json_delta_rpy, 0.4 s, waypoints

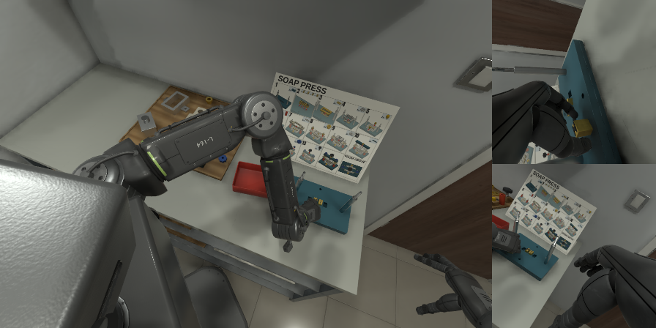R 542 -189 250, -10 27 -96, 72 68 12, 81, tips 13 -10 103, 18 89 104, 3 90 105, -11 90 102, -24 88 86. L 518 96 43, 25 56 -79, -92 39 -1, 19, tips 12 -17 105, 13 -61 106, 6 -36 62, -9 -34 56, -18 -33 49. Base. Camera 187 -57 753, 29 47 -83, 88 -47 4

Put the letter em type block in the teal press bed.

{"right": {"position": {"x": 0.0, "y": 0.4, "z": 0.1}, "rotation": {"roll": -0.1, "pitch": 0.0, "yaw": 0.0}, "thumb": {"thumb_x": -0.1, "thumb_y": 0.1, "thumb_z": 0.0}}, "left": {"position": {"x": 2.3, "y": 4.5, "z": 6.8}, "rotation": {"roll": -29.8, "pitch": 12.2, "yaw": -4.0}, "thumb": {"thumb_x": 0.1, "thumb_y": -0.1, "thumb_z": 0.0}, "middle": {"middle_x": 0.0, "middle_y": 0.0, "middle_z": -0.7}, "ring": {"ring_x": 0.0, "ring_y": 0.3, "ring_z": 0.1}, "little": {"little_x": 0.4, "little_y": 0.0, "little_z": 1.2}}, "base": {"forward": 0.1, "left": -0.2, "turn_left": 0.0}}
